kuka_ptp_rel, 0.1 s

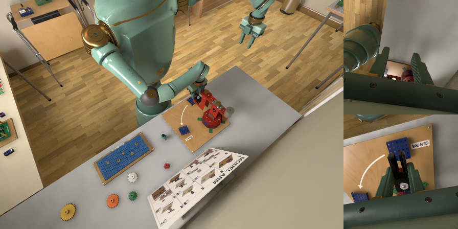R joints 66 0 -88 86 98 -109 129, 369 75 100, -1 0 -100, 14 99 0, 26. L joints 101 71 -87 107 137 -122 -16, 425 379 323, 0 0 -100, 100 -9 0, 42. Torso joints 390. Base. Camera 703 -434 913, -36 34 -87, 70 71 -1

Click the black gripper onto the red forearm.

R: PTP_REL {A1 -0.01, A2 -0.02, A3 0.01, A4 -0.07, A5 -0.01, A6 0.01, A7 -0.05}
R: GRIP(0.1)
L: PTP_REL {A1 -0.03, A2 -0.03, A3 0.00, A4 -0.06, A5 -0.02, A6 0.02, A7 -0.04}
